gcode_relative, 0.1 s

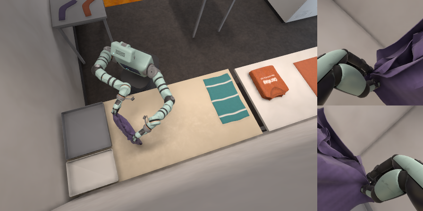R 596 144 321, 50 -5 -87, 86 -9 50, 1, tips 13 35 103, 17 49 106, 2 48 105. L 707 368 319, 47 -20 -86, -79 33 -51, 2, tips 15 -35 103, 17 -51 106, 2 -48 105. Base. Camera 781 554 1430, -32 -12 -94, -42 91 3

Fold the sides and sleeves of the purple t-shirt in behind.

T1 G91 G1 X1.8 Y-2.0 Z9.3 A-0.1 B-0.9 C0.2 S0.0
T2 G91 G1 X-1.1 Y-0.2 Z9.5 A-0.5 B-0.7 C0.7 S0.0
